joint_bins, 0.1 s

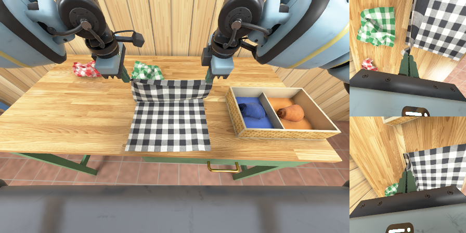R joints 125 31 -79 103 -100 96 160, 552 -120 984, 30 0 -95, -95 -1 -30, 2. L joints 131 40 -87 105 -96 90 -24, 555 175 981, 30 0 -95, -95 0 -30, 1. Torso joints 354. Base. Head 0 55. Camera 204 0 1244, 57 0 -82, 0 -100 0

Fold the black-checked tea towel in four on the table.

124 130 126 136 126 126 134 0 125 131 126 135 128 127 133 0 131 128 128 128 128 128
